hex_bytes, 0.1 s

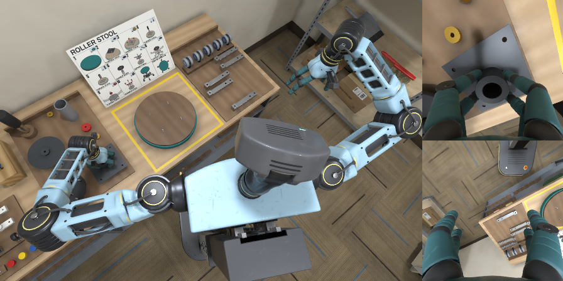R 397 669 470, 0 100 0, -99 0 -16, 112, tips 19 -66 131, 19 66 131, -19 66 131, -19 -66 131. L -374 1025 273, 0 100 0, 99 0 15, 32, tips 19 23 130, 19 -25 131, -19 -24 131, -19 22 131. Base. Camera 1861, 8 93 35, 100 -9 0

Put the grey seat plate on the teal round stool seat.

8068017FE8008008000008008008008008008008008008008008008008C191577F7FC7FF7EFDA28007E67F38008277E68008277E68007D97E6800800800
